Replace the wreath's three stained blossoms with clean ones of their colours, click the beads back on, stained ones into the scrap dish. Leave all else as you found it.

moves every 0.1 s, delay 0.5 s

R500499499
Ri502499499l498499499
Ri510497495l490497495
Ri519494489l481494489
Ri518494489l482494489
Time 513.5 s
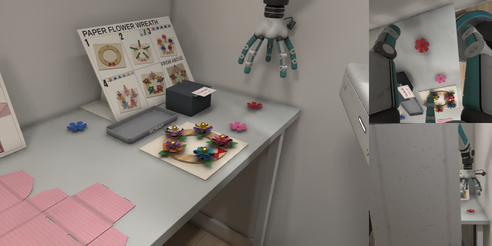C527 R566571495500600500471500404158t500410647i585472647m553573647r447573647l415472647e591441422

Ri516495489l484495489
Ri512496491l488496491
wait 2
R500499498500501500500
R496497492500504500500t500504500m498497500r502497500
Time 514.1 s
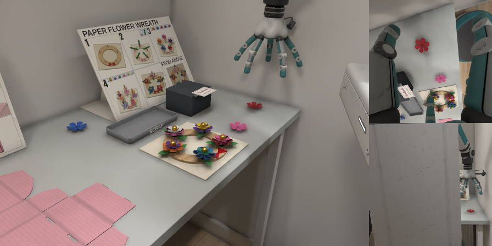C527 R566571495500600500471500404158t500410647i605466635m553573647r447573647l395466635e591441422

R490495483500508500500t500507500m496494500r504494500
R484492475500512500500t500510500m494492500r506492500
R480489468500514500500t500510500m494492500r506492500
R477487462500516500500t500509500m494492500r506492500
R474487458500517500500t500507500m494492500r506492500
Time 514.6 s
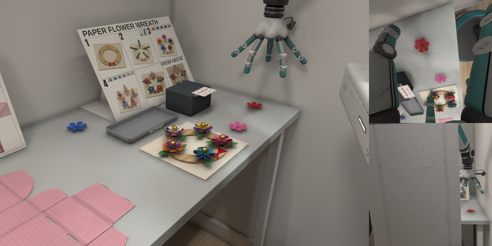C527 R565570493500600500469500405158t500411647i613463629m552572647r448572647l387463629e591440421

R472487457500517501500t500505500m494491500r506491500
R472486457499518501500t500505500m494491500r506491500
R473486457499519500500t500506500m493491500r507491500
R473487457499519500500t500507500m493491500r507491500
R474487458499518501500t500508500m493491500r507491500
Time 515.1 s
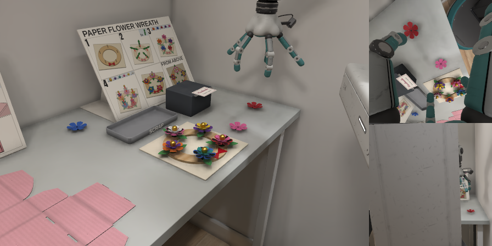C527 R553565475501600500444501417131t500426647i613463629m543559647r457559647l387463629e590435408

R475488460499517501500t500508500m493491500r507491500
R477489465499516501500t500508500m493491500r507491500
R480490470499514500500t500508499m493491497r507491497
R485492478499512500500t500509500m493490493r507490493
R490495486499510501500t500509500m493490490r507490490
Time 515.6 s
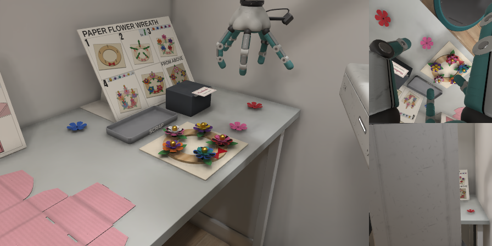C527 R539558454501600500420501440105t500434647i613463629m534547647r466547647l387463629e592432396

R496498493499506501500t500510500m494491489r506491489
Rt500511496m494492492r506492492
Rt500511492m494492496r506492496
Rt500511488m494492498r506492498
R500499501500500500500t500510489m497495499r503495499
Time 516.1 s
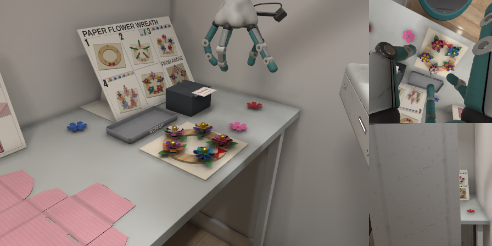C527 R529553437500600500407501464072t500448647i613463629m524533642r476533642l387463629e595431389

Rt500510494m497495500r503495500
Rt500509498m498497500r502497500
R501500500t500507500
Rt500506500 B500501499
Rt500505500 B503507493
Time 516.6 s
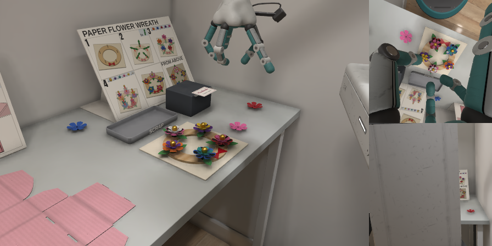C527 R528553436500600500406500467040t500465637i613463629m514520633r485520633l387463629e595431388

Rt500503498m498498499r502498499 B509517482
Rt500501500m499500500r501500500 B515529470
Rt500501500 B521540460
B525547452
B528551447
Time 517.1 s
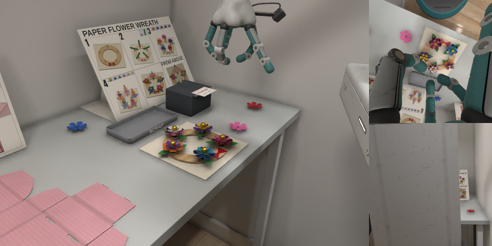C527 R528553436500600500405500468026t500478633i613463629m512517633r488516633l387463629e594431388

B529552445
B528551446
B525546451
B521539459
B515529469
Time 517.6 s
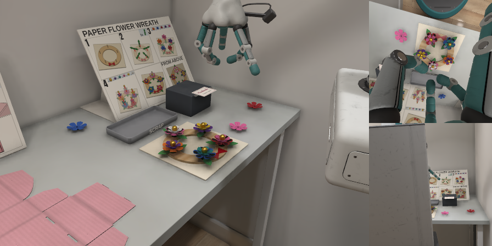C527 R520553433500600500401500483023t500480633i613463629m511516632r489516632l387463629e578431374

B509517481
hold
hold
hold
hold
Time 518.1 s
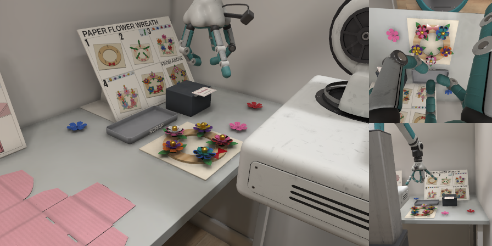C527 R510553431500600500400500500023t500480633i613463629m511516632r489516632l387463629e558431364

hold
hold
hold
hold
R496511503500499500500
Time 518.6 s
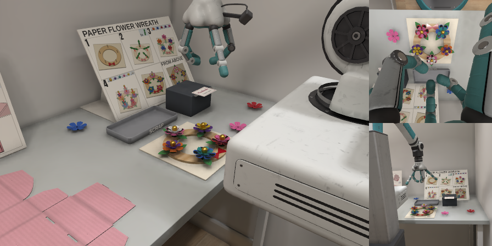C527 R511553431500600500400500502023t500480633i613463629m511516632r489516632l387463629e557431363

R491523507
R486537511500498500500
R483546514
R480553516500498500500
R478554516500498500500
R480550513501498501500
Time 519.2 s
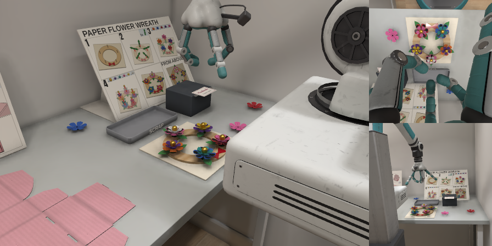C527 R510555431500600500400500501023t500480633i613463629m511516632r489516632l387463629e556431365

R484544510501498501500
R490534506
R495523503501499501500
R498511501
hold
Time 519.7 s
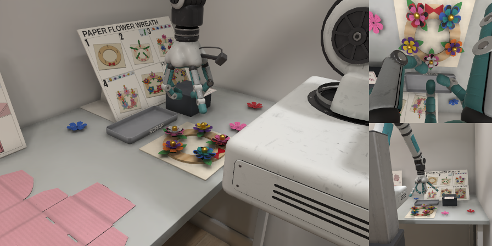C527 R500581439501600499400501497023t500480633i613463629m511516632r489516632l387463629e539441387

hold
hold
hold
hold
R502499500
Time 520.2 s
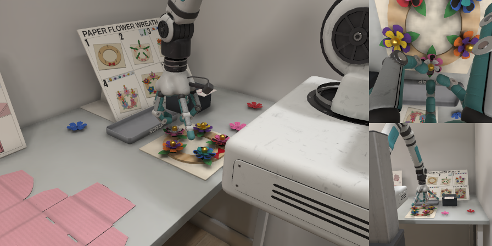C527 R494598442500600500400500495023t500480633i613463629m511516632r489516632l387463629e529450398

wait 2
R501499499
hold
R501500500
R500507500
R500514499
R500513499
R500508499
hold
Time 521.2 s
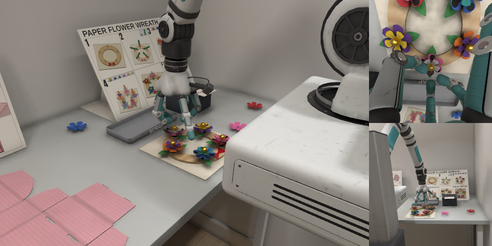C527 R494597442500600500400500495023t500480633i613463629m511516632r489516632l387463629e529450398

R501500500
hold
hold
Rt500502500m500498500r501498500
R501500499t500505500m498496500r502496500
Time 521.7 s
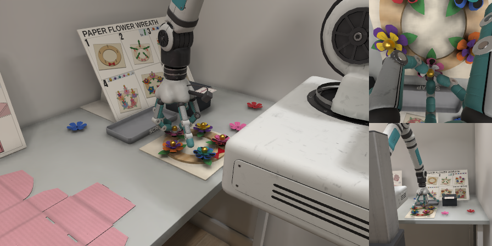C527 R494603442500600500400500495023t500480633i613463629m511516632r489516632l387463629e527453400

R501501499t500505500
Rt500505500m497496500r503496500
R501500500t500505500m497496500r503496500
Rt500505500m497496500r503496500
Rt500499500m497496500r500499500
R500500500t500502498m499499498r501498498
Rt500504497i498501502m498498497r502497497l502501502
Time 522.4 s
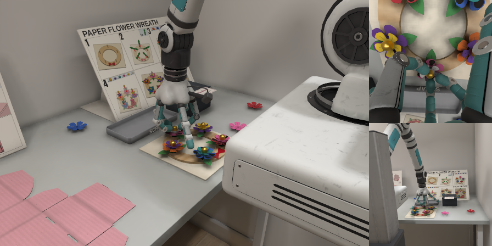C527 R494603442500600500400500495016t500484633i613463629m510513632r490513633l387463629e527453400

Ri497501503l503501503
R501500500i496501503l504501503
Ri497501503l503501503
Rr502497498l502501502
Ri497501503l503501503
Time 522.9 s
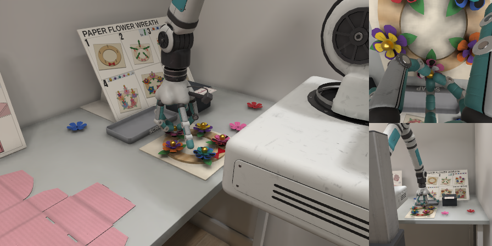C527 R494603442500600500400500495010t500486633i613463629m507510633r492511633l387463629e527454401

Ri499501501l501500501
hold
hold
hold
Ri499500500
hold
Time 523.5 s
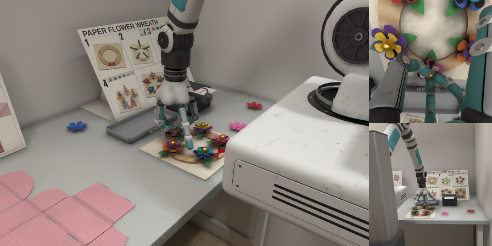C527 R494604442500600500400500495009t500487633i608465634m507510632r492511633l392465634e527454401

Ri498500501
Ri498501502
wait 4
Ri500499499
hold
hold
R500497500
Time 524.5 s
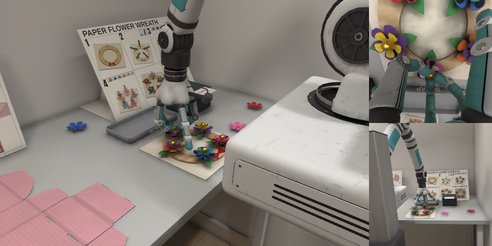C527 R494604442500600500400500495009t500487633i605466636m507510632r492511633l392465634e527454401

R500493500
R501490500
R501488500t500505496i500500501m498497498r502496497
R501492500t500503498i499501501r502497498
Rt500503499i498501502m498498499r503497498l501500500
Rt500500503i508498493m499500502r502500502l495499495
Rt500502503m498499502r503498502
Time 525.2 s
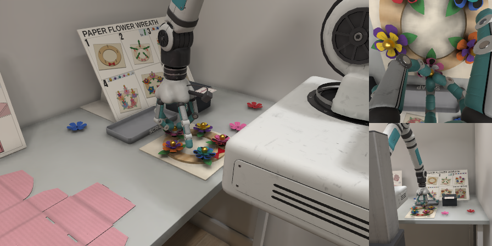C527 R494602442500600500400500495007t500488633i605466635m507509632r493510632l392465634e527453400

Rt500502502m497498501
Rt500503501m496496502r505495502
Rt500503498i501500500m497498498r503497497l499500500
Rt500504496i499500501m496498496r504497495l501500501
Rt500499497m499502496r501501495l501500501
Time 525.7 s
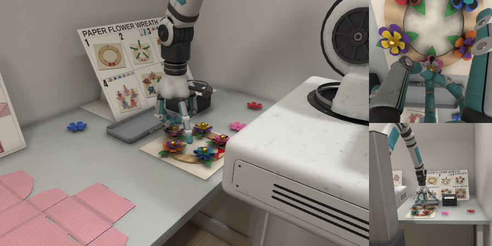C527 R494599442500600500400500495002t500493631i608465634m507507632r493507632l391464632e528451399

Rt500490499i499500500m503507498r497507498
Rt500486501i503499497m505510500r495510499l499500499
Rr495509500
Ri504499496
Rt500498500i503499497
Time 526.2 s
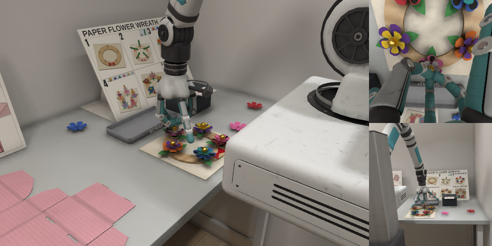C527 R494599442500600500400500495000t500494632i611464631m507506633r494506633l388464630e528451399

hold
R501496500
R501493500
hold
hold
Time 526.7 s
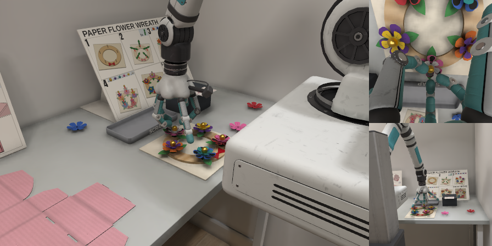C527 R494599442500600500400500495023t500480633i611464631m511516633r488516632l387464629e528451399

hold
R500499500
R500501500
R501508499
R501514499
R501512499
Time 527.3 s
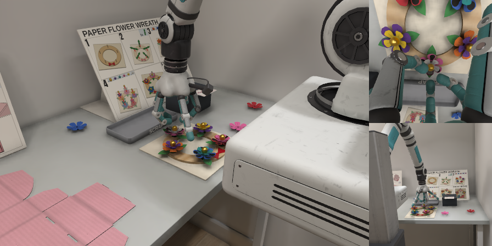C527 R494598442500600500400500495024t500480633i612464630m511516633r488516632l387464629e529450398

R501507499
hold
R501500500
hold
hold
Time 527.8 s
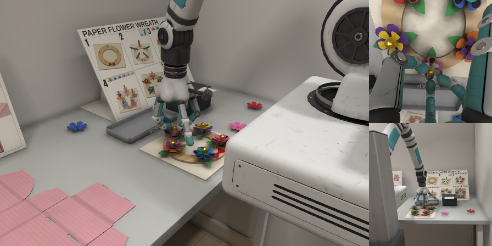C527 R494602442500600500400500495024t500480633i612464630m511516633r488516632l387464629e527452400

Rt500502500i501500499m499498500r501498500
Rt500505500m497496500r503496500
hold
R501500499t500505500i502499498m497496500r503496500
Rt500505500m497496500r503496500
Rt500505500m497496500r503496500
Rt500499500m497496500r501498500
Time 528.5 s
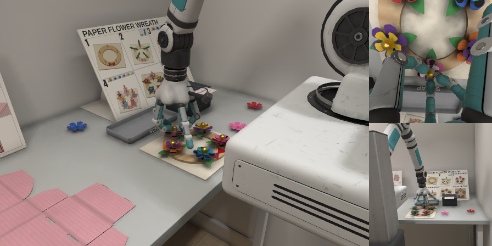C527 R494603442500600500400500495021t500481632i611464631m511515633r489516632l387464629e527454400

R501500500t500503497i500500499m498497497r502497497l502500502
Ri498501501l504501503
Rt500504497i497501502l505501504
Ri499500501l506502505
Ri501500499l503501503
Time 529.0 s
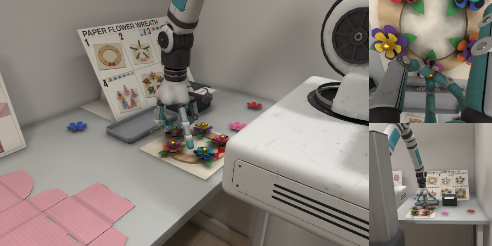C527 R494603442500600500400500495009t500487633i612464630m507510634r492511633l387464629e527454400

Rl503501503
Ri501500499l503501503
Ri498501502l503501502
hold
Rl500500499
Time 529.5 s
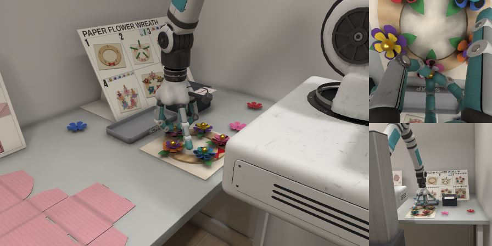C527 R494604442500600500400500495009t500487632i606465635m507510633r492511633l393465634e527454401

Ri501499499l501500500
hold
hold
hold
hold
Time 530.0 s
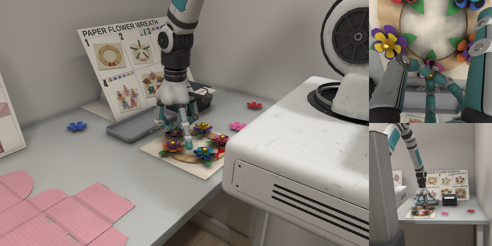C527 R494604442500600500400500495009t500487632i606466636m507510633r492511633l397466636e527454401

Rl499500500
Rt500503499
hold
hold
Rt500503498
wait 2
R501497500
R501493500
R501489500
R501488500t500504498m497497497r502496497
R501493499t500503498m497498498r502498498l501500500
Rt500503498i499500500m497498498r503498498l502501501
Rt500500503i506498495m499500502r502500502l490497492
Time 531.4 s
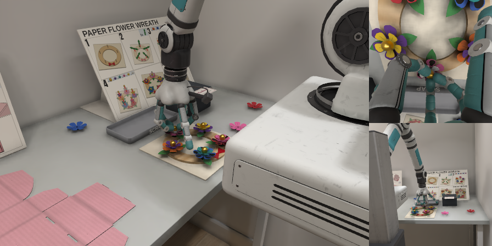C527 R494603442500600500400500495009t500487632i607465634m507510633r492511633l396466637e527453400

Rt500501503m498499502r503499502
Rt500502503m497498502r503498502
Rt500504501m496496502r504496501
Rt500502499m496497500
Rt500501498m497499497r503499497
